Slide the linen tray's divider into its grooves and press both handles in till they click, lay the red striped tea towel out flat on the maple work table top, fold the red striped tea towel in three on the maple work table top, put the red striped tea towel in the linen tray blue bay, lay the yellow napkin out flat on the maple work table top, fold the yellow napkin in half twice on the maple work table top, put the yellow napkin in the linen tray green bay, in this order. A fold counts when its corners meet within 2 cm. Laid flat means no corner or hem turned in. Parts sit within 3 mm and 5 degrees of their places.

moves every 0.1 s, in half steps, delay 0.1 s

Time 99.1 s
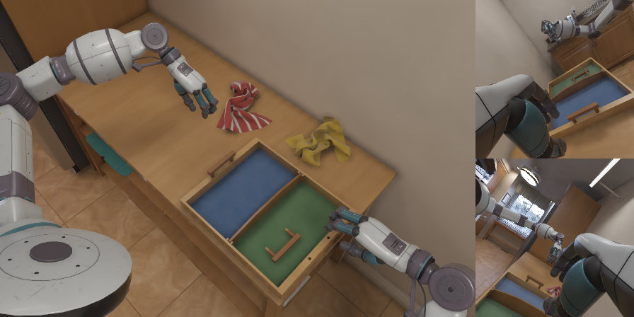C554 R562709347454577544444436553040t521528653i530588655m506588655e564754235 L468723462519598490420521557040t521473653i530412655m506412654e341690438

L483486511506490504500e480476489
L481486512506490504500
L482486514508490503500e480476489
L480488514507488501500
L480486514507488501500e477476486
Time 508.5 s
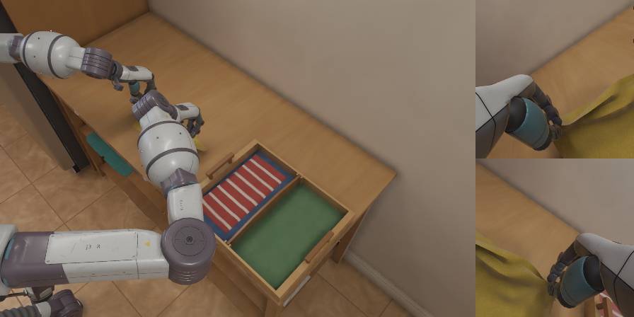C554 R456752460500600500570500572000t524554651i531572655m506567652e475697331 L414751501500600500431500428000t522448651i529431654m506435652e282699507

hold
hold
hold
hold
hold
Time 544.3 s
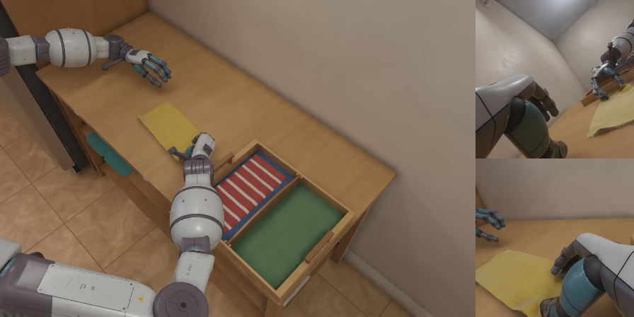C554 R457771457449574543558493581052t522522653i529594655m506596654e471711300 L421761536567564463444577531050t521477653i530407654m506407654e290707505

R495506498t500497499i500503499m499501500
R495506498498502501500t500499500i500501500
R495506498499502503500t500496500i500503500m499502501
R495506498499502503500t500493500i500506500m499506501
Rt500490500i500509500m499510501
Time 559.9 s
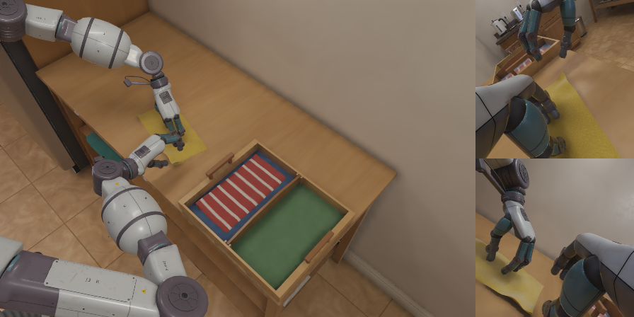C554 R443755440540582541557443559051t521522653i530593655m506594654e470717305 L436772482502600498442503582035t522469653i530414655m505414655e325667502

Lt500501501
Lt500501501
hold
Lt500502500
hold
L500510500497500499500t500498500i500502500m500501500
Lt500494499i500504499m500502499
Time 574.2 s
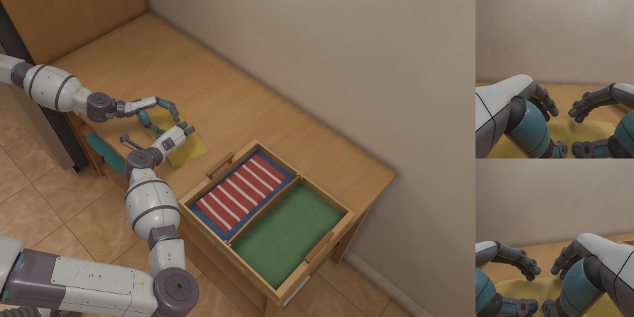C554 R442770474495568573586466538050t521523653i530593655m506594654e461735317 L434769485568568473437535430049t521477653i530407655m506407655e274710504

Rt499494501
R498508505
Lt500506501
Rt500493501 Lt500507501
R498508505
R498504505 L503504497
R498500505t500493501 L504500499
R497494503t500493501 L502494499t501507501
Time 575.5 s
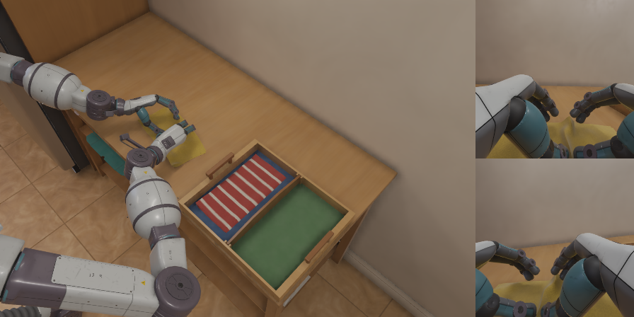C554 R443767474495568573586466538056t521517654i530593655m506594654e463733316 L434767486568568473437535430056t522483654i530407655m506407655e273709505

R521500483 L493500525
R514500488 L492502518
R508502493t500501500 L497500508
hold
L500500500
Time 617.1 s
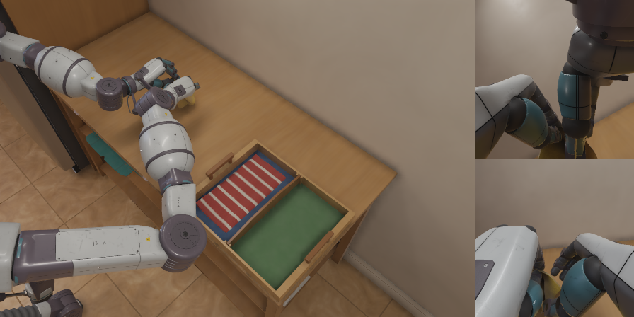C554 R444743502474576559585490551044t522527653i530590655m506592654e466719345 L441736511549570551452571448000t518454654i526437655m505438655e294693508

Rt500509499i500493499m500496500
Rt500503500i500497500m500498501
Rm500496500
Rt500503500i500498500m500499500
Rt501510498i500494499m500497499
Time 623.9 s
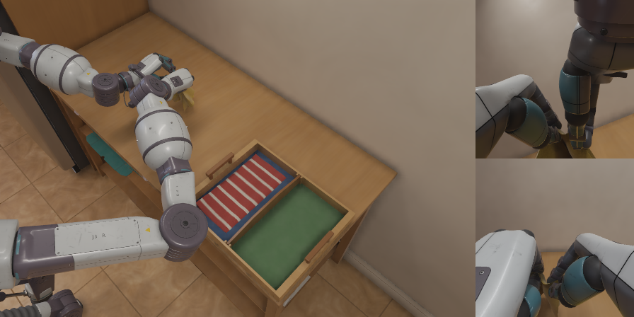C554 R445738502481582553585486551000t520551652i529569657m507554651e467713349 L441733511556570545458570442000t517454654i526437655m505438655e290695508

hold
hold
hold
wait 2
L500498500500502500500
R500498500
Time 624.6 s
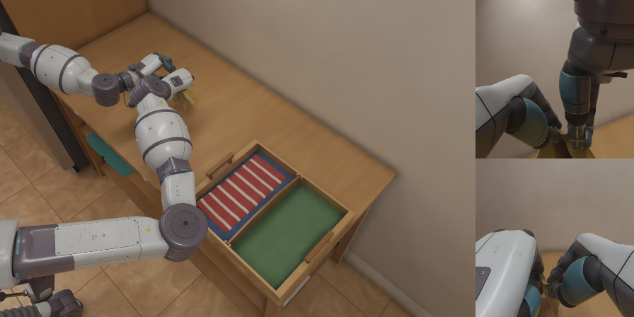C554 R445738502481582553585486551000t520551652i529569657m507554651e467713349 L441733511556570544458570442000t517454654i526437655m505438655e290695508

R500496500 L501494502502506499500
R500494500 L503492501502508499500
R500492500 L501490502500510500500
R498490501 L498490501500510500500
R498488501 L498488501499510498500
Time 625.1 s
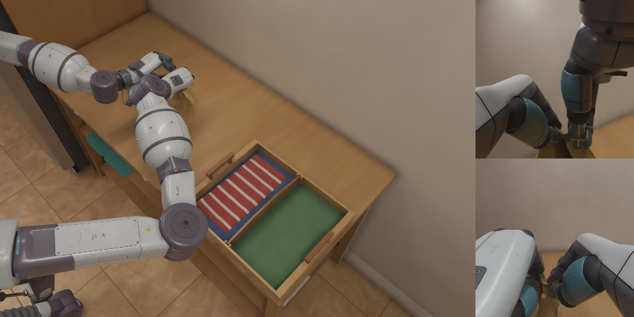C554 R445736502481582554585486551000t520551652i529569657m507554651e467712349 L441731511558570541454570445000t517454654i526437655m505438655e287693508

R498486501 L498488501499510498500
R500484500 L501484502500508500500
R500480500 L501480502500508500500e490480502
R500476500 L500476500500506500500
R500474500 L500474500499506498500
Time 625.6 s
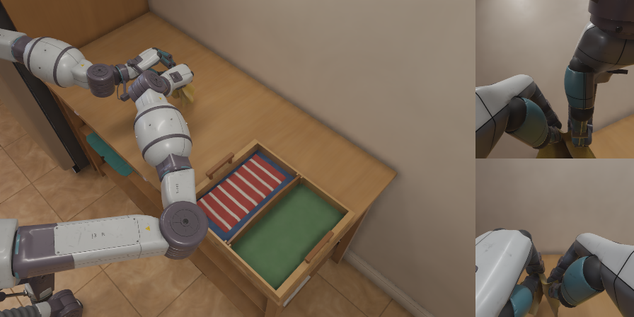C554 R445733502481582553585486551000t520551652i529569657m507554651e468711350 L441728511561570537451570449000t517454654i526437655m505438655e284691509

R498478501 L500478500
R498480501 L501478502500504500500
R498484501 L500482500
R500488500 L500488500500502500500
hold
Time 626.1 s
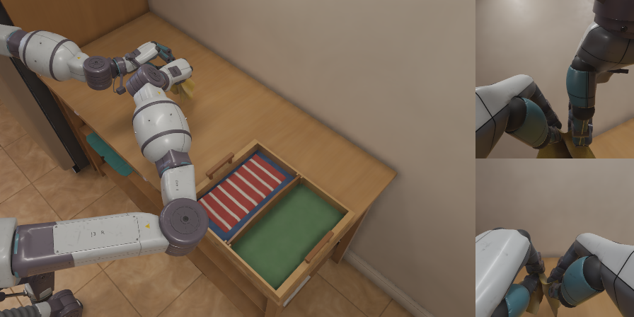C554 R445727502481582554585486551000t520551652i529569657m507554651e468708351 L440722512562570535449570451000t517454654i526437655m505438655e282688509

hold
hold
hold
hold
hold
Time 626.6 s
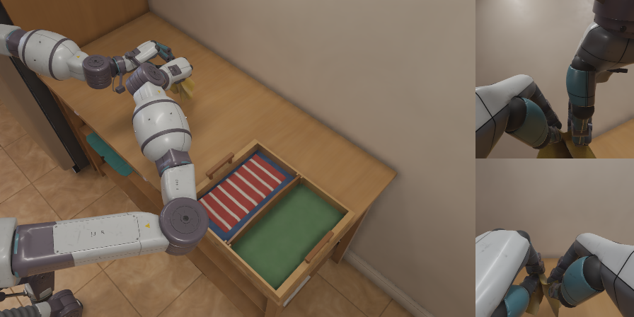C554 R445726502481582553585486551000t520551652i529569657m507554651e468708351 L440721511562570535449570451000t517454654i526437655m505438655e282687509

R497502499
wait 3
R500500500
Lt506474490i502517493m501508495
Lt505485495i502508497m501501498
L502498499t504497498i503496499m501494499
Lt504501499i502492500m501491500
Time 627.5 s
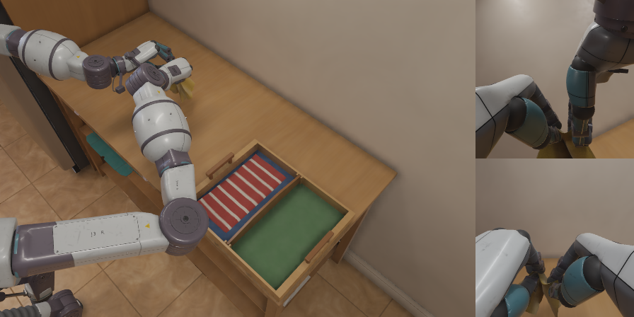C554 R445727502481582553585486551000t520551652i529569657m507554651e468708351 L440721511562570535449570451000t517454654i527437655m505437655e282687509

Lt504502500i502491500m500492500
Lt504502500i502492500m500494500
Li501498500m500499500
Lt501500500i500501500
Lt499503500i499499500m500498500
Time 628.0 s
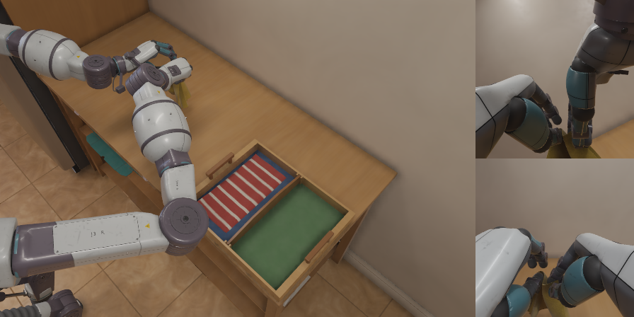C554 R445727502481582553585486552000t520551652i529569657m507554651e468708351 L441721511562570535449570451008t523456653i530427655m506428654e282687509

L498500501i500498500
Li500498500
hold
Lt500503500i500497500m500497500
hold
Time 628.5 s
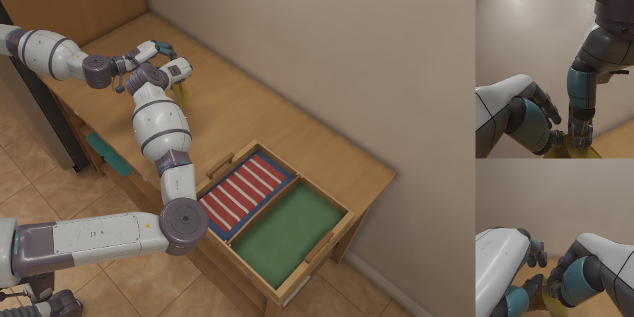C554 R445727502481582553585486552000t520551652i529569657m507554651e468708351 L440721511562570535449570451012t522459653i530426655m506426654e282687509

hold
hold
Lt500503500i500497500m500497500
Lt500503500i500497500
Lm500497500
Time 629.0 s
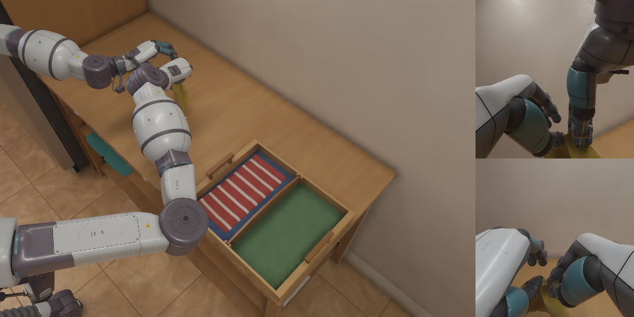C554 R445727502481582553585486552000t520551652i529569657m507554651e468708351 L440721511562570535449570451019t521462653i530423655m506423654e282687509

hold
Lt500503500i500497500m500497500
Lt500503500i500497500m500497500
L501500502i500497500
hold
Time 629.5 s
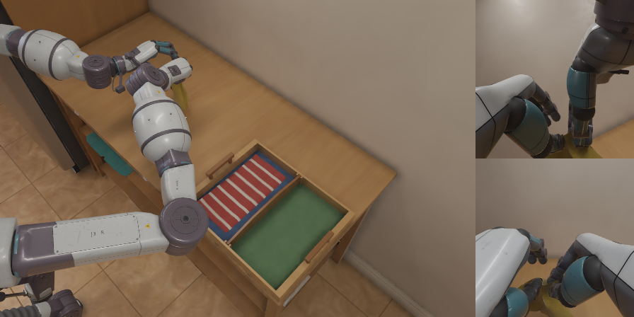C554 R445727502481582553585486552000t520551652i529569657m507554651e468708351 L440721511562570535449570451028t521466653i530418655m506418654e282687509

Lt501503500i500497500m500498500
L498500501t501504500i500497500m500497500
Lm500497500
hold
Lt500502500i500498500m500497500
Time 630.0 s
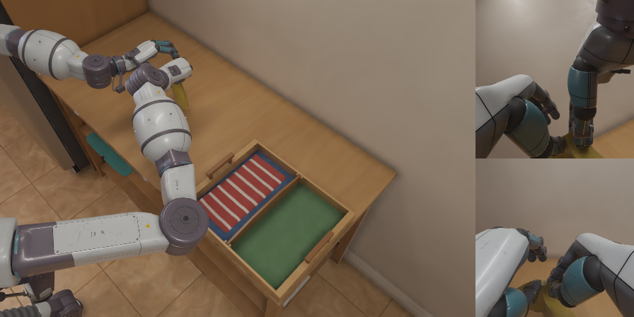C554 R445727502481582553585486552000t520551652i529569657m507554651e468708351 L440721512562570535449570451035t522470653i530414655m506415654e282687509

Li500498500
Li500498500
Lt500501500
hold
hold
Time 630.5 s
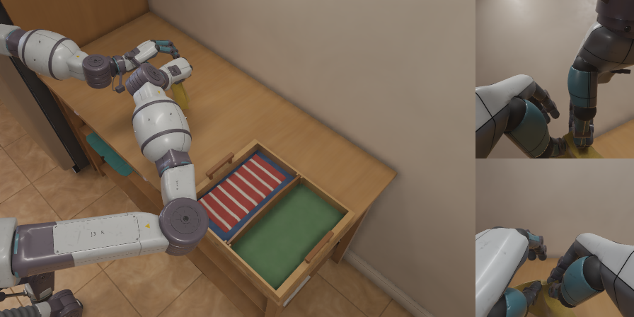C554 R445727502481582553585486552000t520551652i529569657m507554651e468708351 L440721512562570535449570451039t521472653i530412655m506412654e282687509

hold
hold
hold
hold
hold
L497502503495500498500t500502500i500498500m500498500
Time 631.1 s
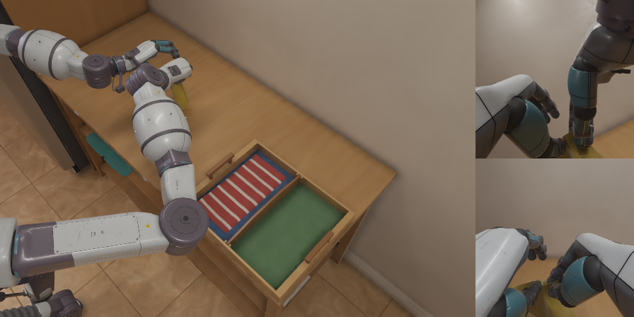C554 R445727502481582553585486552000t520551652i529569657m507554651e468708351 L440721512562570535449570451040t521472653i530412655m506412654e282687509

L492504507490498496500t500506500i500495500m500495500
L486510514482494492500t500508500i500493500m500493500e485508500
Re504492500 L481514518476492488500t500506500
L479518523473490487500
L477518524471492488500t501500500m501500500
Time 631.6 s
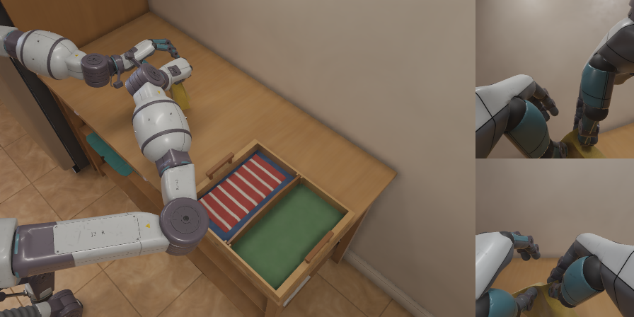C554 R445727502481582553585486551000t520551652i529569657m507554651e469707351 L437724515566570527457565437054t521479653i530405655m506405654e277691509

L479516523471496492500t500503500i500497500m500497500
L483518522471500497500e474490500
L489514520472506505500
L492514518473512513500
L494514517472516516500
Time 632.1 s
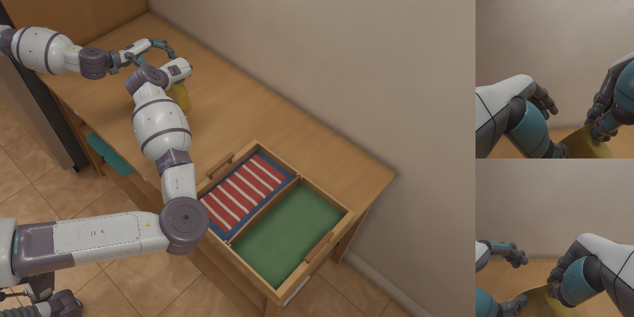C554 R445727502481582553585486552000t520551652i529569657m507554651e469707351 L434728519567574510457549425059t521482653i530402655m506402654e272690509

L495516519472518516500
L494516517472518516500
L495512515475516514500
L498508512481512512500
L499506509488508507500e513456501
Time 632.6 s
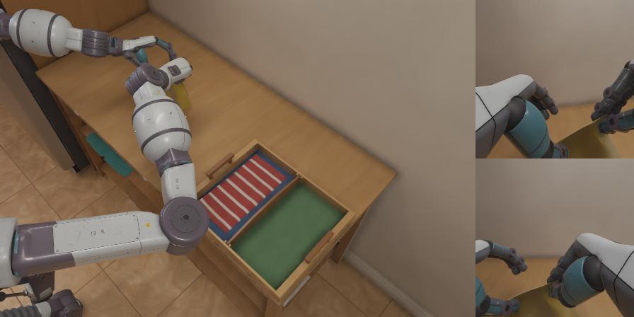C554 R445727502481582553585486551000t520551652i529569657m507554651e469707351 L432732522556581482440524423060t521482653i530402655m506402654e272676510

L499502507493504505500
hold
hold
hold
hold
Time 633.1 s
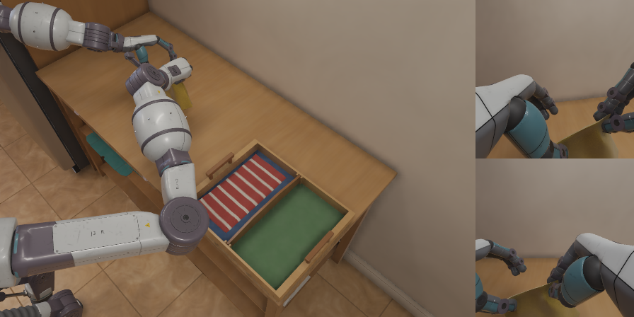C554 R445727502481582553585486552000t520551652i529569657m507554651e469707351 L432733523554581478439520424060t521482653i530402655m506402654e273672510

hold
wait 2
L499502496t500498500i500502500m500502500
L496504495t500496500m500501500
L491508493t501492500i500504500m500502500
L486510493t500498500i500502500m500502500
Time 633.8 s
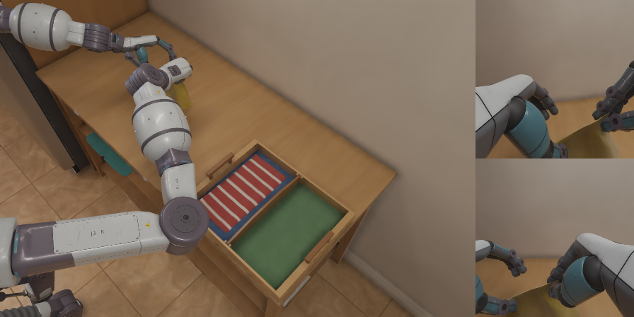C554 R445727502481582553585486552000t520551652i529569657m507554651e469707351 L431733522554582479438520424057t521481653i530403655m506403654e273672510

L485514489t500497500i500505500m500505500
L487518488t500498500m500505500
L489520489t500499500i500501500m500501500
L491518493t500491499i500505499m500502499
L492512497t500501500i500501500m500501500
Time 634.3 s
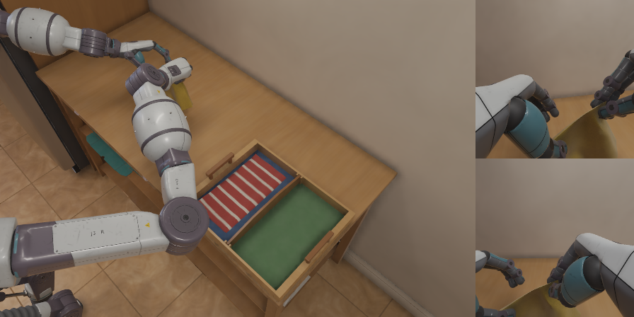C554 R445727502481582553585486552000t520551652i529569657m507554651e469707351 L428737520554582479439520424047t522476653i530408655m506408654e270675509

L494510496t500495499i500505499m500503499
L497506497t500503500i500499500m500501500
hold
Lm500500501
hold
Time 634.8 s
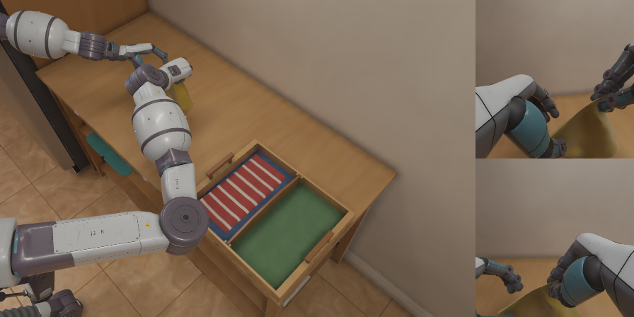C554 R445727502481582553585486552000t520551652i529569657m507554651e469707351 L427739519554582479439521424043t522473653i530411654m506409654e268677509

hold
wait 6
Li500499501m500501500
Lt500497501i500502501m500503500
Lt500497500i500501500m500501500
L499500498t500489499i500507499m500504499
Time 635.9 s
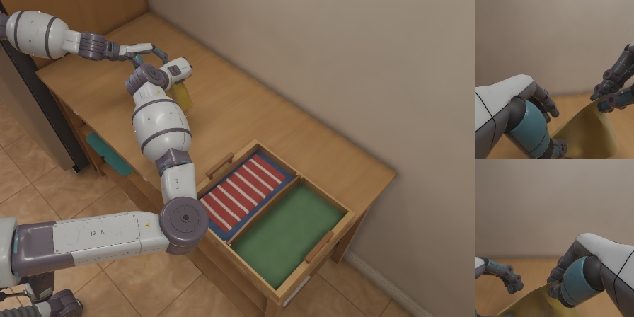C554 R445727502481582553585486552000t520551652i529569657m507554651e469707351 L427739519554582479439521424042t522473653i530410655m506411655e269677509

L499500496t500499500i500503500m500503500
L499500496t500497500i500504500m500505500
L499500496t500498500i500505500m500505500
L499500496t500497500m500505500
L499500496t500496500i500506500m500506500
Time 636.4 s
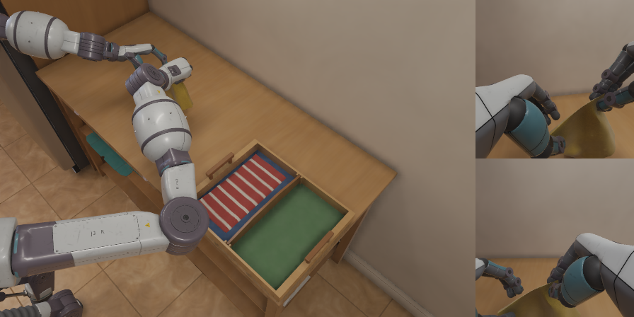C554 R445727502481582553585486552000t520551652i529569657m507554651e469707351 L427739518554582479439521424028t522467653i530418654m506418654e268677509

L499500496t500493500i500504500
L499500496t500497500i500504500m500505500
Lt500497500i500505500m500505500
L499500498t499497500m500505500
Li500505500m500505500
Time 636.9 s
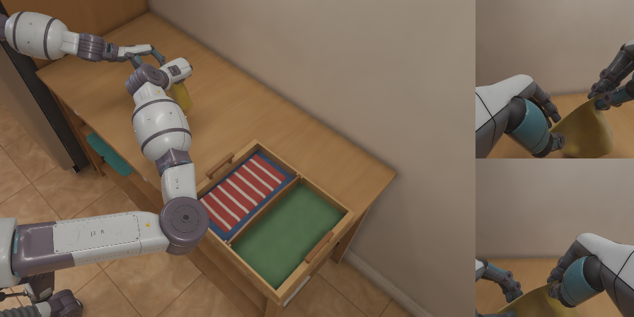C554 R445727502481582553585486552000t520551652i529569657m507554651e469707351 L426739517554582479439520424016t522461653i530425655m506425654e268677509

Lt500496500i500505500m500505500
Lt500496500i500505500m500505500
Lt500496500i500505500m500505500
Lt500496500i500505500m500505500
Lt500496500i500505500m500505500
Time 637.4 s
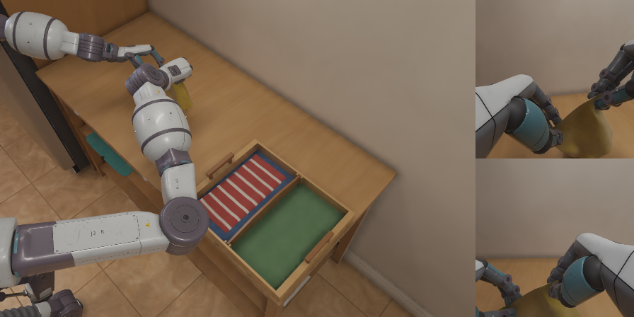C554 R445727502481582553585486552000t520551652i529569657m507554651e469707351 L426739517554582479439520424004t521456653i530431655m506432655e268677509

Lt500496500i500506500m500505500
Lt500495500i500506499m500506499
Lt500493499m500505499
Lt501489497i499508497m500504498
Lt502480493i499514495m501507496
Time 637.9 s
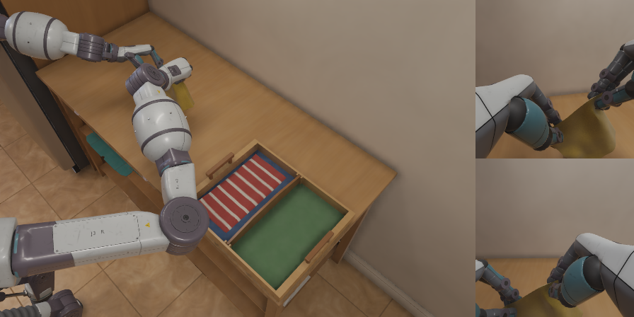C554 R445727502481582553585486552000t520551652i529569657m507554651e469707351 L426739517554582479439521424000t521456654i530435655m505436656e268677509

Lt503472489i499519492m501510494
Li499519492m501510495
hold
hold
Li494516493
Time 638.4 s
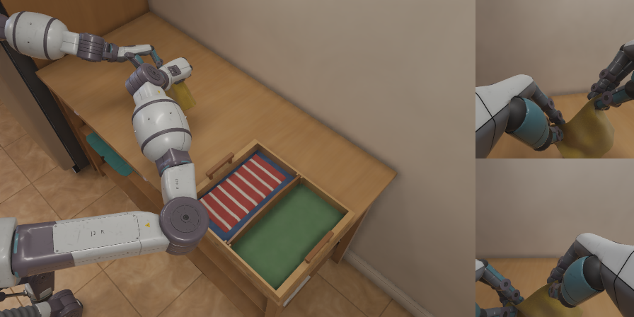C554 R444727502481582553585486552000t520551652i529569657m507554651e469707351 L426739517554582479439521424000t522454654i535438655m506441653e268677509

hold
Li495517493
hold
hold
Li498519492
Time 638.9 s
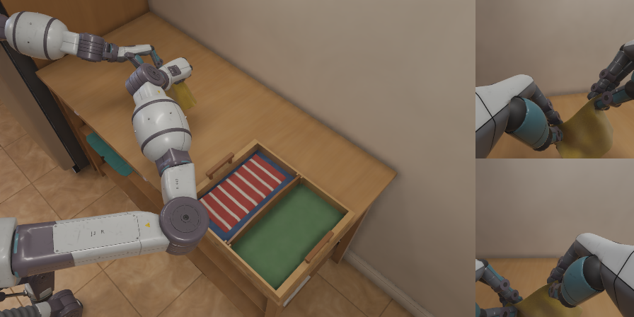C554 R445727502481582553585486552000t520551652i529569657m507554651e469707351 L426739517554582479439520424000t521454654i531436655m506441653e268677509

hold
hold
hold
hold
hold
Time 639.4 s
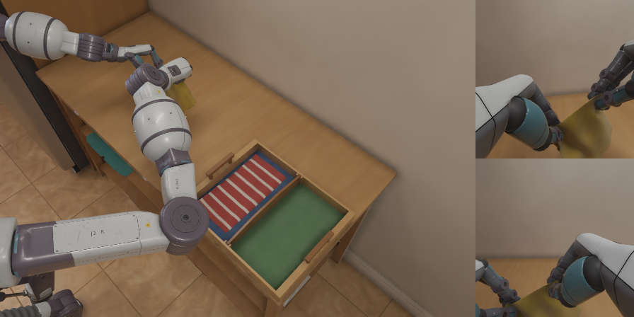C554 R445727502481582553585486552000t520551652i529569657m507554651e469707351 L426739517554582479439520424000t521454654i526435655m506442653e268677509

hold
hold
hold
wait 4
R500502500 L500500500503500501500
R500504500501498502500 L500500500503500503500
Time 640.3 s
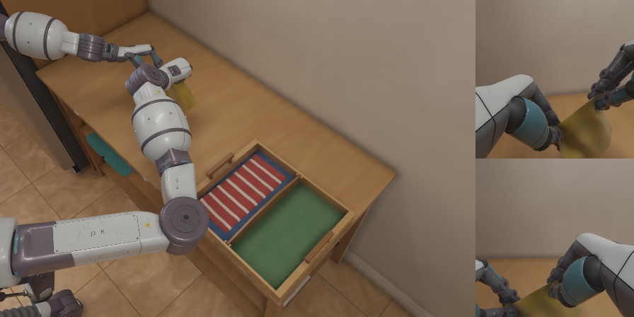C554 R445727502481582553585486552000t520551652i529569657m507554651e469707351 L426739517554582479439521424000t521454654i526435655m506442653e268677509

R501508497503498501500 L500498500507502506500
R503510497504498500500 L501496502509502507500
R500512496505496502500 L501496502512502508500
R501512497505496502500 L501498502513502510500
R503512497505496502500 L499496503513502510500
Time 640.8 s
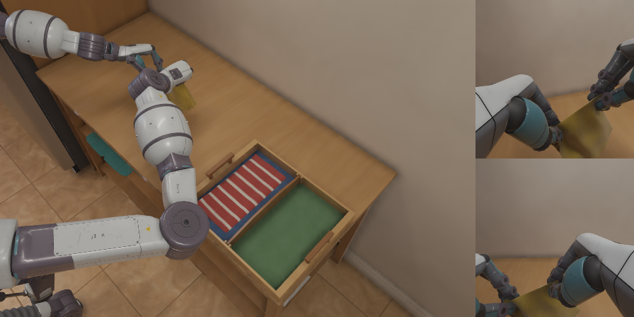C554 R445729502478581555583486553000t520551652i529569657m507554651e469709349 L426738518549586484436523426000t521454654i526435655m506442653e269676509

R502514495503496503500 L501494502513504510500e513476501
R500514494503496503500 L499496503513502510500
R499512496505496502500 L501494502513502510500
R499514496506496504500 L500498500513502510500
R501514497506496504500 L502496499513504510500
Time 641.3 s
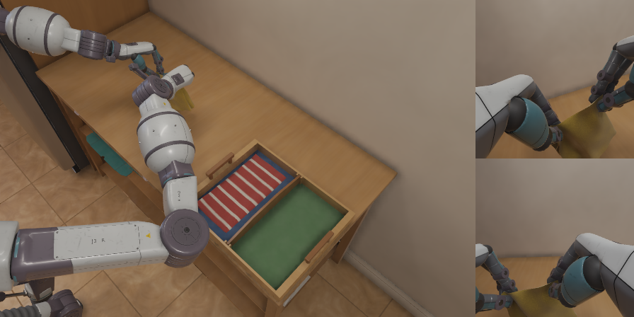C554 R445732501475578557582485555000t520551652i529569657m507554651e469712345 L426737519542591493433525430000t521454654i526435655m506442653e272671510

R501516497505496502500 L503498501513502510500
R501514497505496502500 L503494503513502510500
R501514497505498502500 L501496502513502512500
R499514498505498502500 L501496502514504509500e517478500
R499514498505496502500 L500496500513502510500
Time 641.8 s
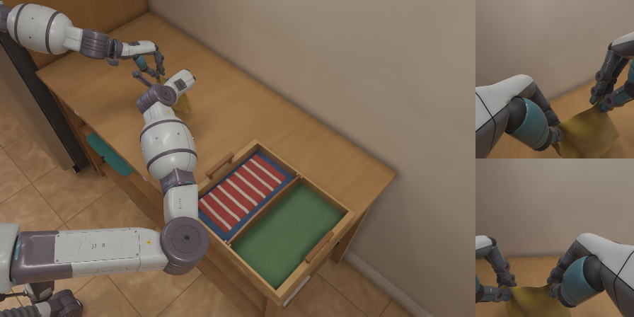C554 R444736500471575560581485557000t520551652i529569657m507554651e468716341 L426737520533594504429527435000t521454654i526435655m506441653e276667510

R499512498505496502500 L503496501512502508500
R499508498 L502496499509502507500
R499506498503498501500 L500502500507502506500
hold
L500500500
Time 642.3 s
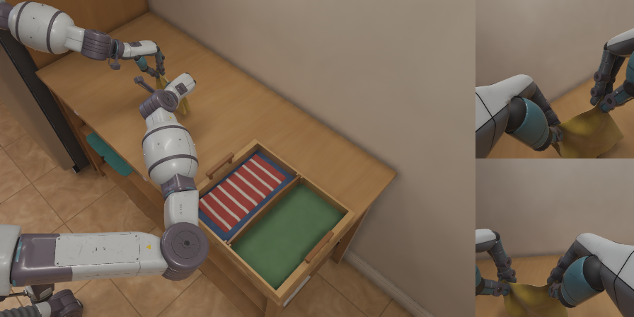C554 R444738500469573561579484559000t520551652i529569657m507554651e468718340 L426736520528596510426528439000t521454654i526435655m506441653e279664510

hold
hold
hold
hold
hold
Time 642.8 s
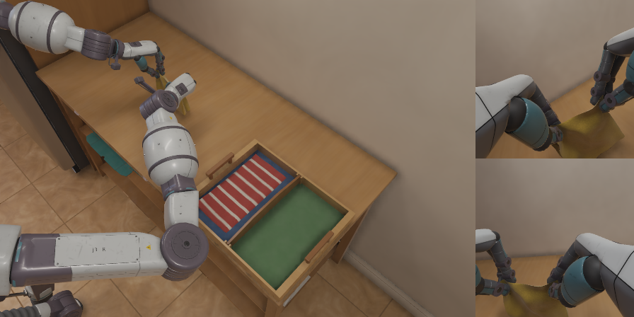C554 R444738500469573561579484559000t520551652i529569657m507554651e468718339 L426736520528596510426528439000t521454654i526435655m506441653e279664510

B491500500
B477500500
B461500500
B454500500
B458500500
